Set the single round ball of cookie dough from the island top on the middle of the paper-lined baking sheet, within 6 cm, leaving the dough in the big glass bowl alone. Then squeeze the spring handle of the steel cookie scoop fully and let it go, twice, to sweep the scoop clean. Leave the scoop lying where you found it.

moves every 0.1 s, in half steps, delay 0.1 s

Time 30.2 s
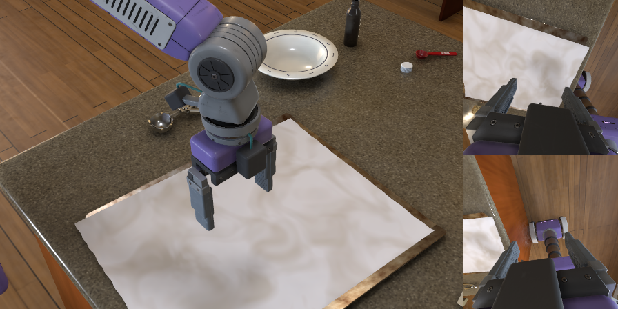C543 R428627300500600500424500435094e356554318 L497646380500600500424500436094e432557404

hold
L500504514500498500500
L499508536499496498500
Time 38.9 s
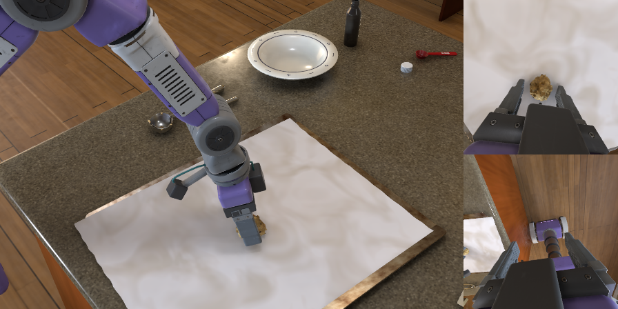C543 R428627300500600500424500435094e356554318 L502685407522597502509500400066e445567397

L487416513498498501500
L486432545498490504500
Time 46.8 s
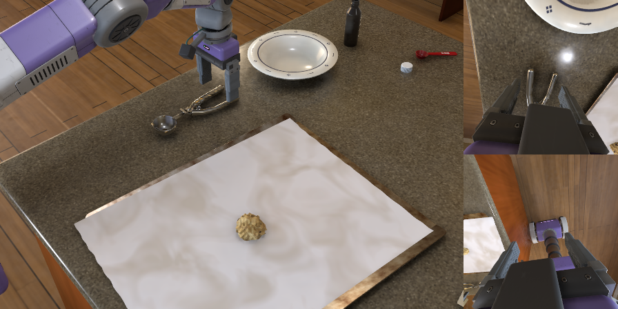C543 R428627300500600500424500435094e356554318 L487682501500600500566500425080e450599441

L480416475
L474420469
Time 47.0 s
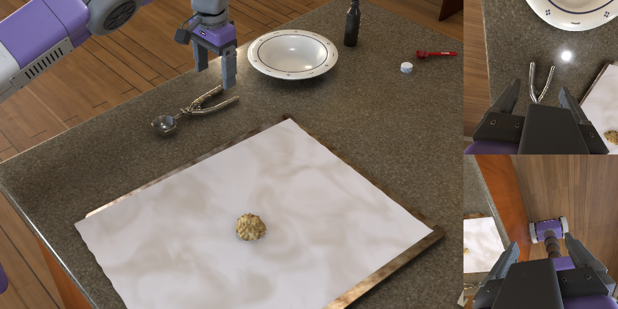C543 R428627300500600500424500435094e356554318 L485672499500600500566500425080e449591437

L471426469
L474440474
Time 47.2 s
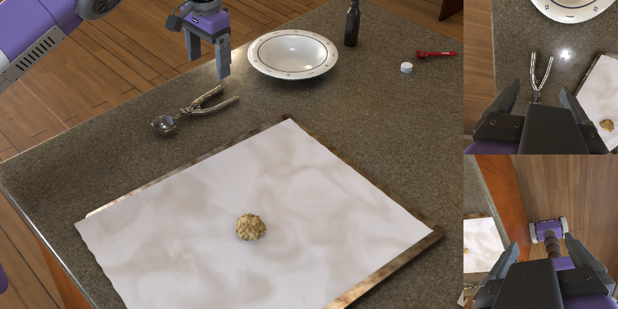C543 R428627300500600500424500435094e356554318 L482664495500600500566500425094e447583433

L484460482
L492478491
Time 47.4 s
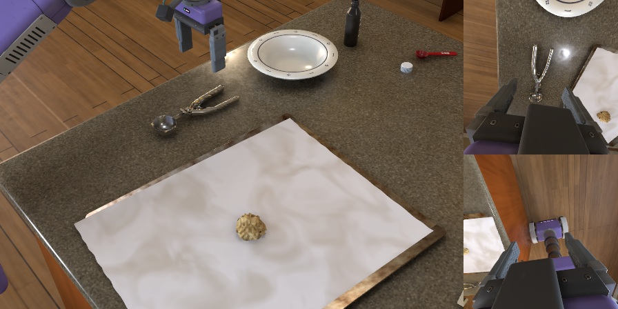C543 R427627300500600500424500435094e356554318 L479659493500600500566500425094e445578430

L495490496
L497496499
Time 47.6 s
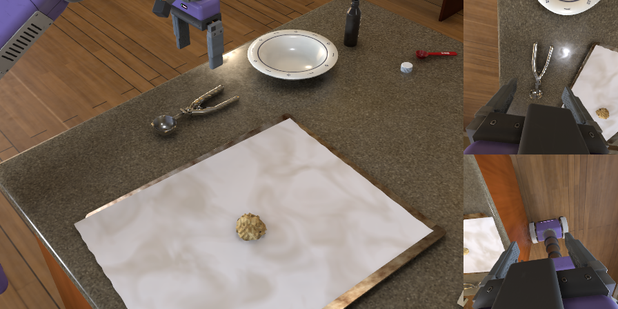C543 R428627300500600500424500435094e356554318 L479658493500600500566500425094e444577430

hold
L500498500
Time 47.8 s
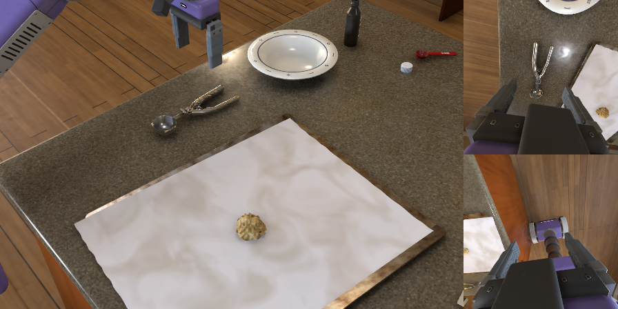C543 R428627300500600500424500435094e356554318 L479658493500600500566500425094e444577430

hold
hold
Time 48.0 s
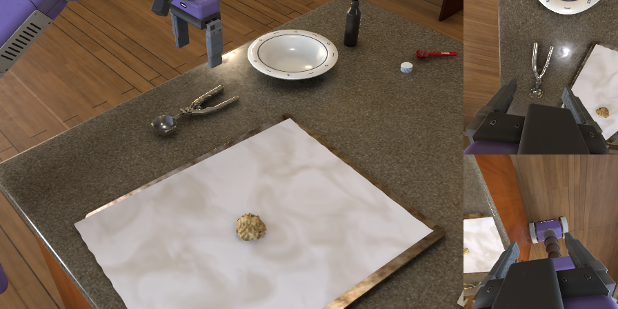C543 R428627300500600500424500435094e356554318 L479657493500600500566500425094e444577430

hold
hold
